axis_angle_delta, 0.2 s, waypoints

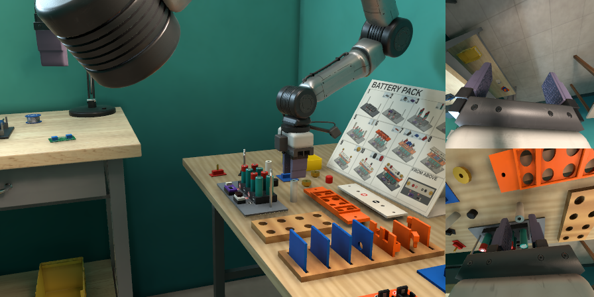R 134 -258 82, 0 0 -100, -51 86 0, 33. L 442 193 394, 0 0 -100, 0 100 0, 94. Base. Camera 56 836 439, 22 -94 -26, -97 -23 -1

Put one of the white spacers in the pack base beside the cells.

right position: 0.0 0.0 -0.2
